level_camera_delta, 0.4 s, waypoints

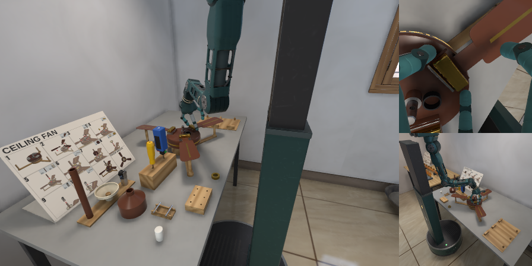R -36 389 999, 28 94 21, 90 -18 -39, 89, tips 0 -51 153, 50 29 153, -43 25 153. Base. Camera 1249, -1 41 91, 100 3 0

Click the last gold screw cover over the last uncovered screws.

R500500500500500500504t500497500i497499500m496503499 B500500500
